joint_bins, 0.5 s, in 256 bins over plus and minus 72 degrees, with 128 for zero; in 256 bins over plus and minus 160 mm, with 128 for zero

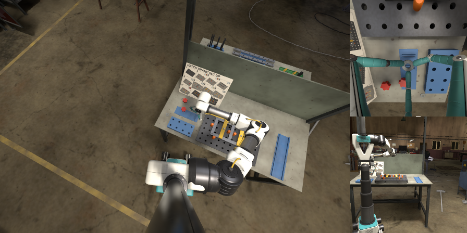R joints 59 42 -87 109 62 -81 -62, 503 -146 916, 1 0 -100, -66 76 0, 25, tips 0 -18 166, 16 9 167, -17 9 167. Torso joints 544. Base. Camera 31 -1 2042, 36 4 -93, 11 -99 0

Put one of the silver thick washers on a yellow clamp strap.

126 153 126 143 128 135 120 14 128 128 128 128 128 128 128 128 128 127 128 128 128
